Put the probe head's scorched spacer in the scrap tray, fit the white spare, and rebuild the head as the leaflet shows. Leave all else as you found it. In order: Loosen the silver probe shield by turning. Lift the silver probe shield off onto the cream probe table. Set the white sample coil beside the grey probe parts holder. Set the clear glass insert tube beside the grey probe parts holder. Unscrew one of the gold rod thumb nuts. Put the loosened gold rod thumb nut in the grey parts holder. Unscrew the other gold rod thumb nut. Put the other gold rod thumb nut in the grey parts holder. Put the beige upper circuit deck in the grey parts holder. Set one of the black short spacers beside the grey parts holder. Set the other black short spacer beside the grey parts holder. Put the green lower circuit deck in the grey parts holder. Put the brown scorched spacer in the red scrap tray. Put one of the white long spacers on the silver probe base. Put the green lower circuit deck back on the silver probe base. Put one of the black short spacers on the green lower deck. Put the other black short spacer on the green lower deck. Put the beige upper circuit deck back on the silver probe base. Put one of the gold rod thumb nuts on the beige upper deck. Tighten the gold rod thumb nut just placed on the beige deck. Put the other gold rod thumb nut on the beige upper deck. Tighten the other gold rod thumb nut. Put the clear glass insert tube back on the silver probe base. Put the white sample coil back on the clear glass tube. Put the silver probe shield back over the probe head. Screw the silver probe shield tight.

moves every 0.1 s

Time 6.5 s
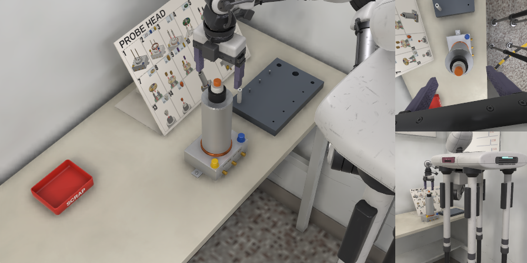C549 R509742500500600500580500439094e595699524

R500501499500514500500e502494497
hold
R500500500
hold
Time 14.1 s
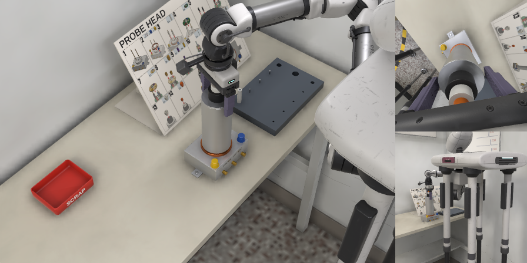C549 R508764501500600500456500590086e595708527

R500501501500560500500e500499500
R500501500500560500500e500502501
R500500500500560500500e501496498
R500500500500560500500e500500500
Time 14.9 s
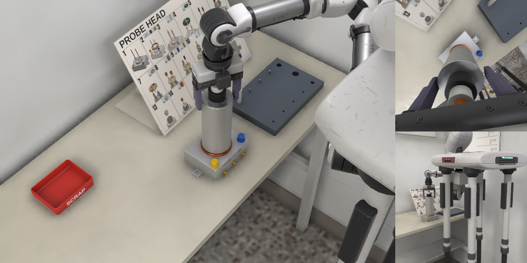C549 R508764502500600500597500525086e595708528

R500500501500560500500e501500500
R500500500500560500500e501495498
R500500499500560500500
R501500499500556500484e504479491
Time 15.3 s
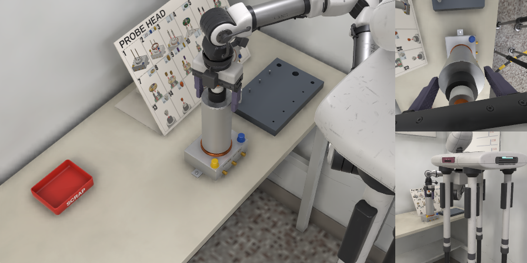C549 R508764502500600500580500441086e595705526

R501500500500537500500
R500500500500516500500
hold
hold
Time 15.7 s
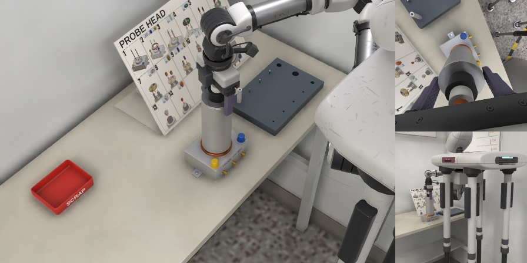C549 R508764502500600500556500417076e596701524

hold
hold
hold
R500499500500475500500
R500499500500451500500
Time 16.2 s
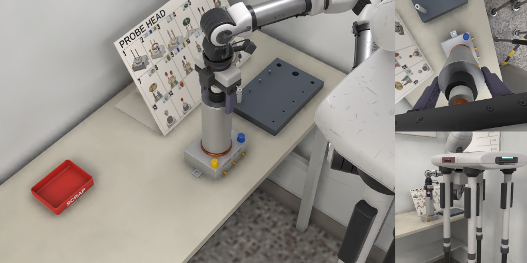C549 R508764502500600500574500433076e596702525

R500499500500441500500
R500499500500440500500e496528511
R500499500500439500500
R500499500500440500500
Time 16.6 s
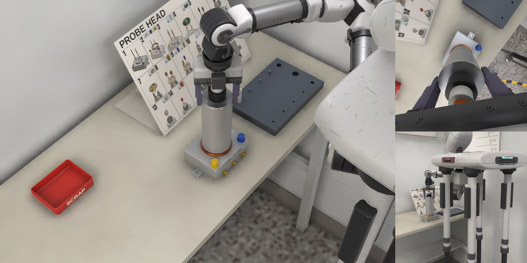C549 R508764502500600501599500515076e594714529

R501500500500440500500
R501500500500440499500e498510503
R501500500500440499500e498506502
R501500500500440499500e501501501
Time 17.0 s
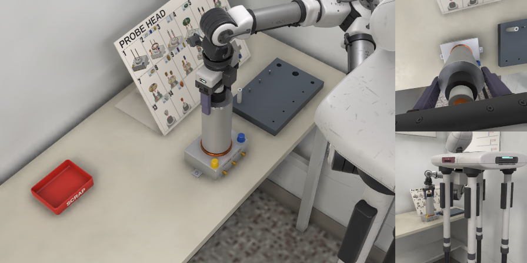C549 R508764502500600500560500580076e592720531

R502500500500439499500e500500500
R502500501500440499500e501497499
R502500501500440499500e500500500
R502500501500440499500e501496499
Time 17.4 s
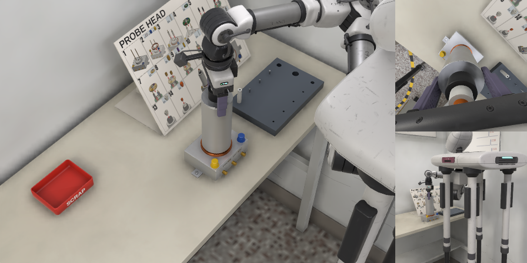C549 R508764501500600500464500593076e592720531

R502500501501440499500e500499500
R501500501501440499500e499502501
R501500501501440500500e500500500
R501500502500440500500e502500500
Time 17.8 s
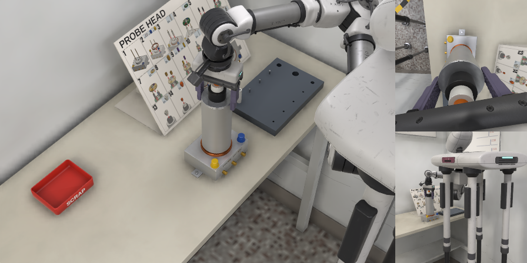C549 R508764501500600500405500531076e592720531

R501500502500440500500e502497499
R501500502500440500500e502497499
R501500502500440500500e502496499
R501500502500440500500
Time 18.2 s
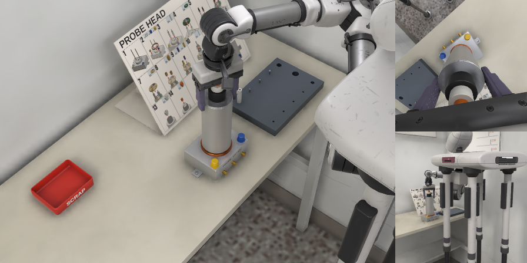C549 R508764501500600500416500446076e593719531

R501500502500440500500e501501500
R500500502500439500500e500501500
R500500502500440500500
R500500502500444500514
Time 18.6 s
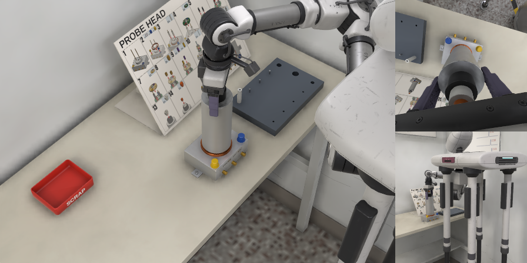C549 R508764501500600500489500401076e592722532

R500500502500465500510
R500500501500487500500
hold
hold
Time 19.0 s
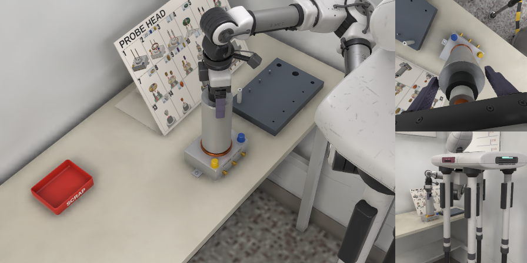C549 R508764502500600500510500401087e591726533

R500500501
R500500500500504500500
R500500500500525500500
R499500499500547500500
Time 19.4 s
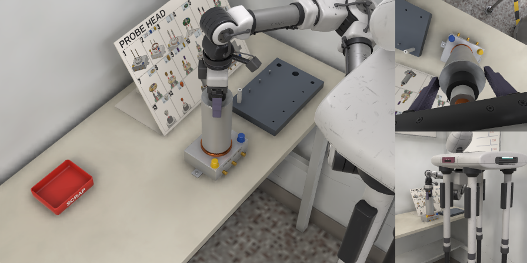C549 R508764502500600500485500401086e591724532

R499500499500558500500
R499500500500560500500e506473493
R500500501500560500500
R501500500500560500500
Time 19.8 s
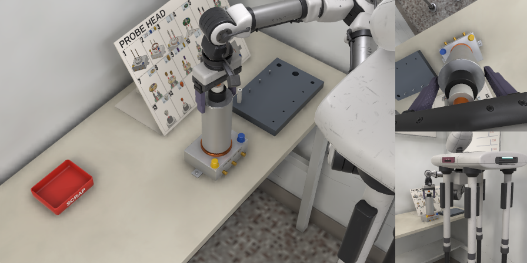C549 R508764502500600500414500448086e593714530

R500500500500560501500
R500500500500560501500e503490496
R500500500500560500500e500493497
R500500499500560500500e499500500
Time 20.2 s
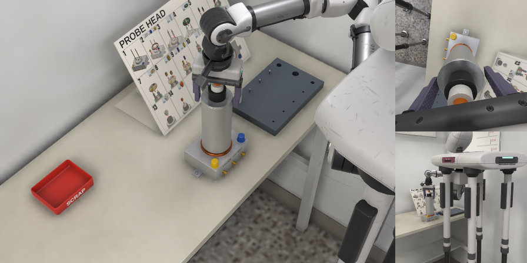C549 R508764502500600500406500534086e595708527

R500500499500560500500e500500500
R500500499500560500500e500502501
R500500500500560500500e500502501
R500500500500560500500e500502501
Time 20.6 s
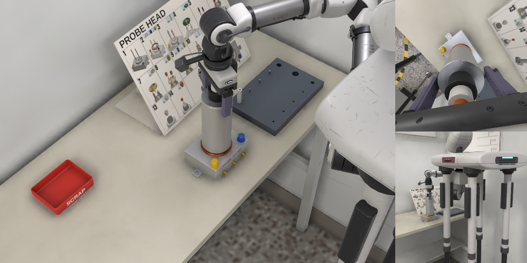C549 R508764501500600500456500590086e595708528

R500500500500560500500e501499500
R500500500500560500500e501498499
R500500500501560500500e501502501
R500499500501560500500e501497499
